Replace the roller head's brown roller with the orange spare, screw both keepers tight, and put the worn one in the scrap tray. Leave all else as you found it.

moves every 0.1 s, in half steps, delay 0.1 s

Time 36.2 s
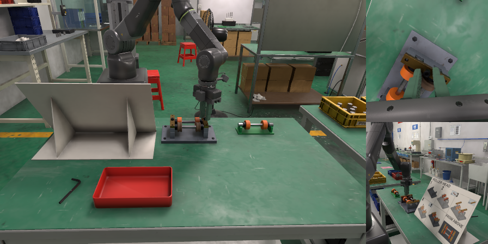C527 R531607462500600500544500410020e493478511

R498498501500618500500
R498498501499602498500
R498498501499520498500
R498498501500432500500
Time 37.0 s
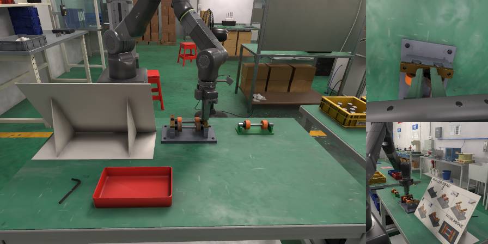C527 R531607462500600500548500412012e493478510

R498498501500386500500
R498498501500384500500
R498498501500384500500
R498498501500386500500
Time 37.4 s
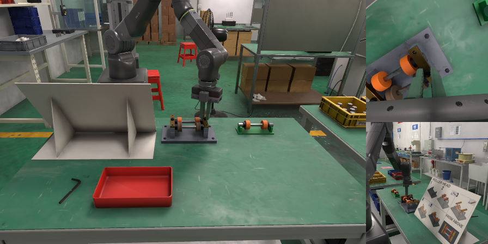C527 R531607462500600500598500481012e493478511

R498498501500386500500
R498498501500384500500
R498498501500384500500
R498498501499386498500
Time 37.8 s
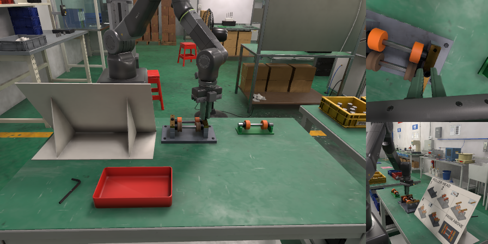C527 R531607462500600500577500563012e493478510

R498498501499386498500
R498498501500386500500
R498498501500384500500
R498498501500384500500
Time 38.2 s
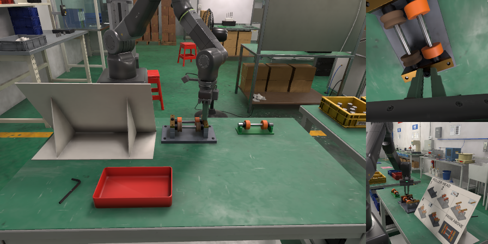C527 R531607462500600500502500600012e493478510

R498498501499386498500
R498498501499386498500
R498498501498384501500
R498498501498384501500
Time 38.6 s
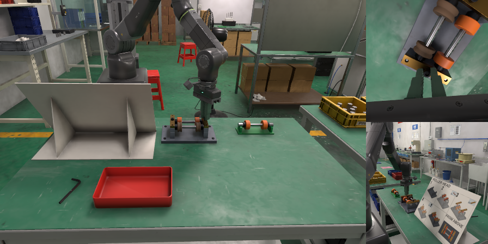C527 R531607462500600500432500573012e493478510

R498496501500386500500
R498496501500394500500
R498496501499434498500
R498494501499476498500
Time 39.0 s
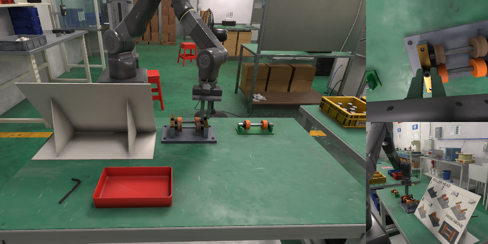C527 R531607462499600500400499491012e493478511

hold
hold
hold
R497486502
R497476502500504500500
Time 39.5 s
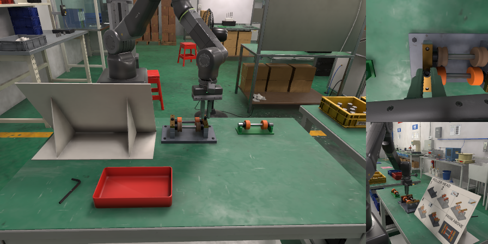C527 R531606462500600500401500486012e492477511

R501478504500522500500
R508488507500544497500
R513494511500566497500
R514496512500582500500
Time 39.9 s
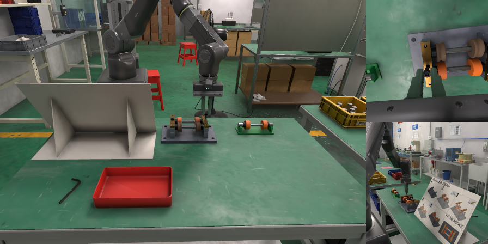C527 R532602463501600500401501510012e491476513

R515498514500590500500
R516502515502594499500
R515506514502596499500
R514514512502594499500
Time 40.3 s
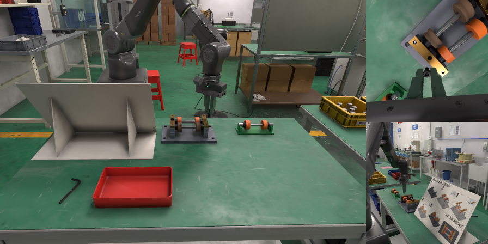C527 R536603466501600500430501571012e494477514

R510528510500580500500
R506542508501560502500
R501548504501534502500
R498548501
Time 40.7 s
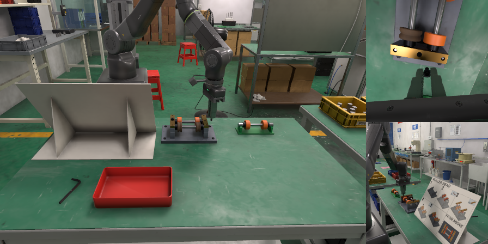C527 R538610468500600500476500597012e498482513

R498534501
R498520501
R497512502
R498510501
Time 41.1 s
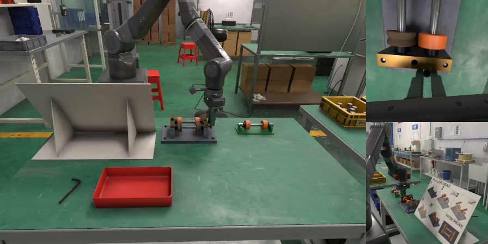C527 R538618468500600500478500598012e501486511

R498506501
hold
hold
R498500501500500500514
R498500501500500500510
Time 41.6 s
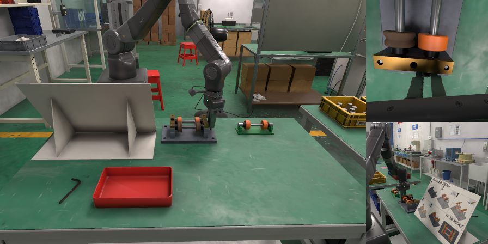C527 R538619468500600500478500598012e501487511

hold
hold
hold
hold
R497488502
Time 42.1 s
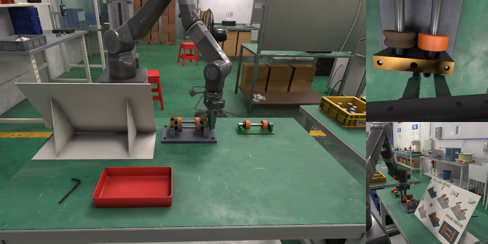C527 R538619468500600500478500598022e501487511

R497474502
R498454501499502498505
R498434501499506498500
R491434502499528498500
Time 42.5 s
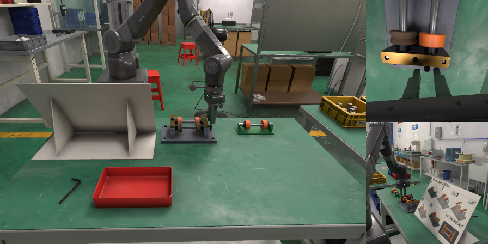C527 R538610468500600500480500598022e497481513

R480450500500562497500
R470468497500586497497
R465478493500598497500
R461484494500602497500
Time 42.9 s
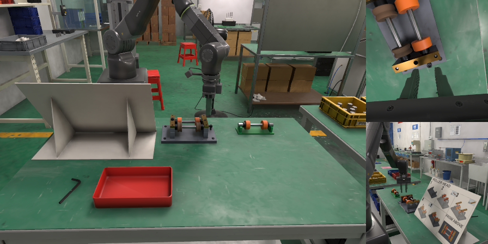C527 R533602467502600499538500592024e491474515

R461486494500602497500
R462490496502602499500
R460492497503602498500
R459494495503602498500
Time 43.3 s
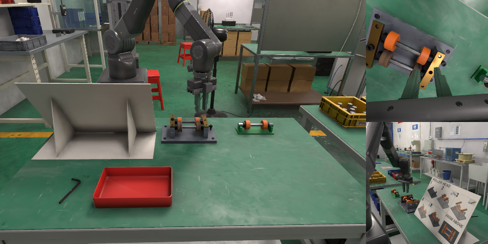C527 R525600465502600498592499539024e486470514

R459494495502602499500
R460496497502602499500
R460498497502602499500
R461498494503602498500
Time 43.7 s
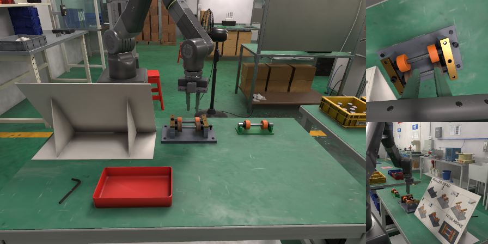C527 R516599464502600498593498463024e482468513

R461498494503602498500
R460500497502602499500
R460500497502602499500
R460502497502602499500
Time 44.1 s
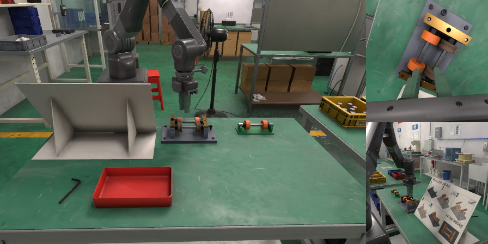C527 R508599462502600498540498408024e478466512

R459504495503602500500
R464506494503598500500
R468510497503588500500
R472512499501572502500
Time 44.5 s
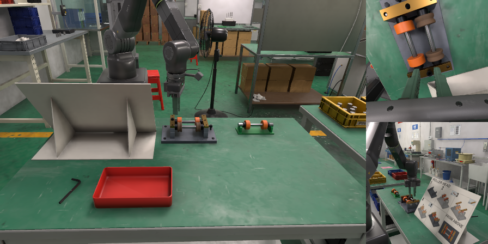C527 R500601461501600500468500405024e476466509

R480512500501550502500
R491508502500528500500
R497504502500512500500
hold
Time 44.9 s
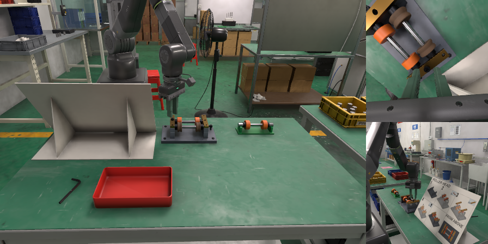C527 R498603461500600500445500417024e476467507

R498498501
hold
R498502501500500500496
R498514501
R498520501
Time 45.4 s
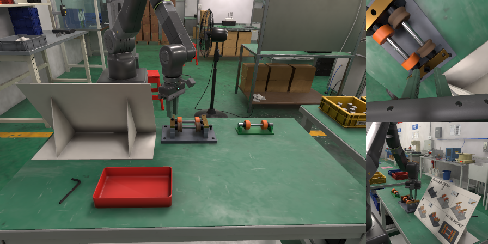C527 R498605461500600500445500417022e477468507

R498520501
R497514502
hold
hold
